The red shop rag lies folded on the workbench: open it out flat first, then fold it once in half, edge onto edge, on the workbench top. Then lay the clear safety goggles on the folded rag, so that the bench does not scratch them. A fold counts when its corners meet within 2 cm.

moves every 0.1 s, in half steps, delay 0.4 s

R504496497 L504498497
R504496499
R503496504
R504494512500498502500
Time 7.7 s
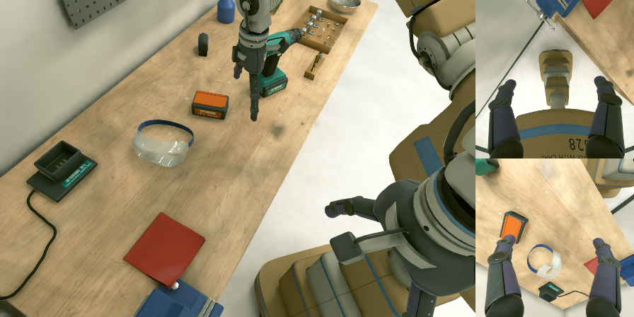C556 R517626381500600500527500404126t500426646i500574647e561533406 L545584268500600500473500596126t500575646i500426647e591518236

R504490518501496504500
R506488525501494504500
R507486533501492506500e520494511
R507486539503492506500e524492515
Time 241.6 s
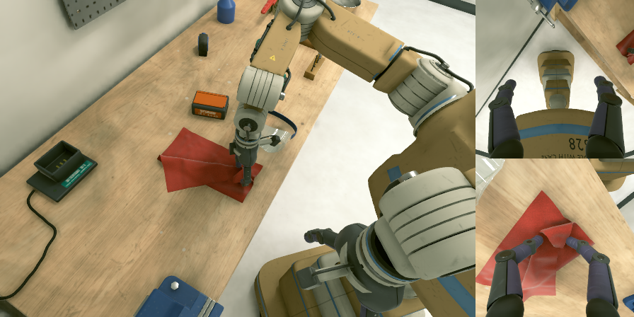C556 R518671352500600500523500403040t500471646i500528646e541579395 L545609268500600500473500596126t500575646i500426647e595538235

R455482492497476505500e496484484
R444490492497470506500
R440494492495466507500
R440496492495466507500
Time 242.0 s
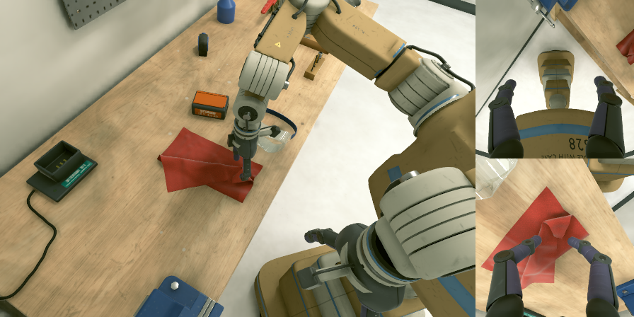C556 R516662352499600499527500404043t500470646i500530646e542575396 L545609268500600500473500596126t500575646i500426647e595538235

R440496492495466509500
R440496490495466509500
R440496492495466509500
R438496490495466509500
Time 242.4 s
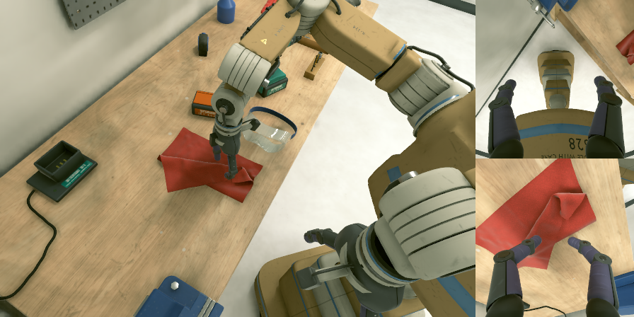C556 R503661351496600495548498412044t500470646i500530646e541573392 L545609268500600500473500596126t500575646i500426647e595538235

R438496490495466509500
R442498492495468509500
R446496491495470509500
R455496494497474506500
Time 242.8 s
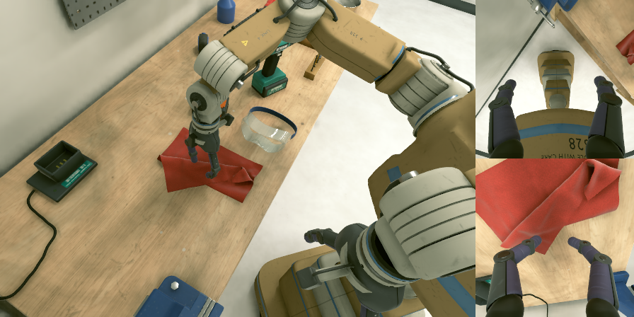C556 R490661349493599490569498427044t500470646i500530646e538574387 L545609268500600500473500596126t500575646i500426647e595538235

R469496494499482506500e487518461
R485496496499490504500e491520477
R498496498e495514491
Re497506494
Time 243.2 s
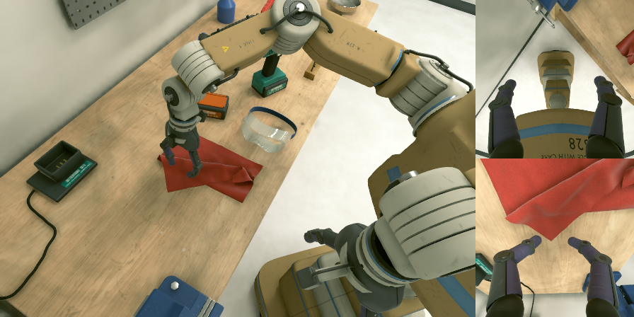C556 R477661348491598485584499445044t500470646i500530646e535576378 L545609268500600500473500596126t500575646i500426647e595538235

hold
hold
hold
R504504497
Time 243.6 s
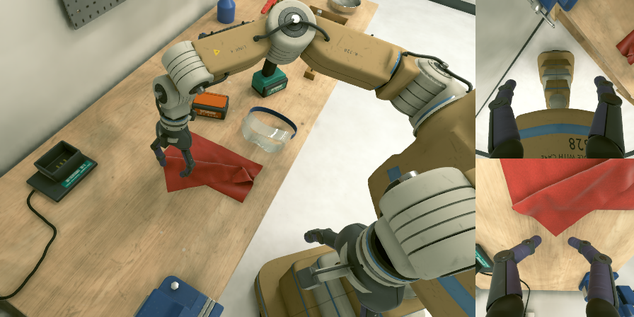C556 R473661347491598483587500451044t500470646i500530646e533579374 L545609268500600500473500596126t500575646i500426647e595538235

R504512497500498502500
R506526497
R508538497500498500500
R507542495498496500500
R505538495
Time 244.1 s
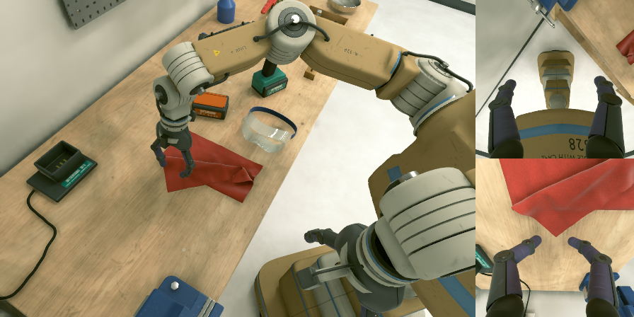C556 R473662347490598483587500451044t500470646i500530646e533579374 L545609268500600500473500596126t500575646i500426647e595537235

R505530495
R506520497
R506506497500498502500
hold
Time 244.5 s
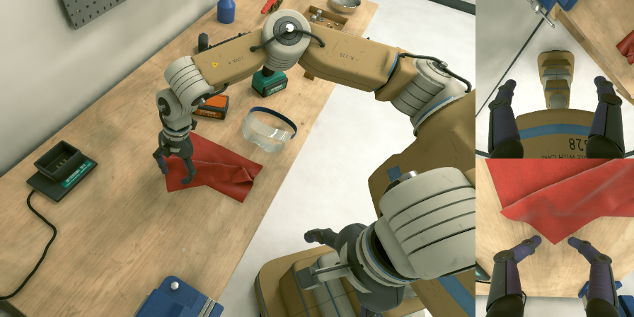C556 R474670347491598482588500453044t500470646i500530646e532583374 L545609268500600500473500596126t500575646i500426647e595538235

R504496499
hold
R504498499
R504500501498502500500
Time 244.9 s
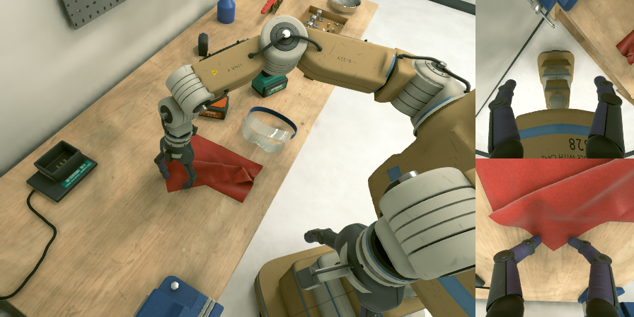C556 R474674346490598482589501454044t500470646i500530646e532586374 L545609268500600500473500596126t500575646i500426647e595537235

hold
R504502501
hold
R506500499
R506500499502502500500
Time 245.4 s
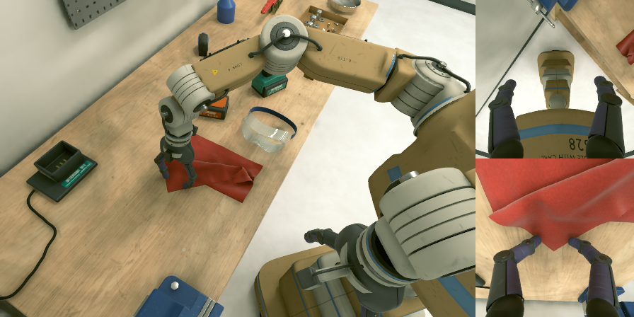C556 R474674346490598481588500453044t500470646i500530646e532586375 L545609268500600500473500596126t500575646i500426647e595537235

Rt500512497i500483496
R504500499500504500500t500525491i500466487
R504498499t500535484i500454475
R504496499500504500500t500526488i500466481
R504496497500504500500t500515495i500481492
